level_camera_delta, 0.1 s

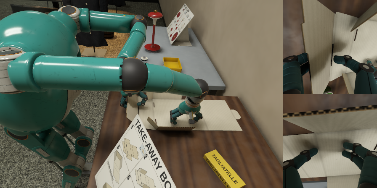R 224 624 582, -2 98 20, -100 -2 1, 60, tips 0 -39 137, 12 40 138, -12 38 138. L 2 604 649, 27 96 1, 96 -27 3, 18, tips 0 17 126, 12 -18 129, -12 -18 129. Base. Camera 637, 3 63 78, 100 -5 0

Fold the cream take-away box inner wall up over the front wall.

R499515501501500498501t500500500i500500504m500500500 L516476500500500505493t500498500i500505499m500504499
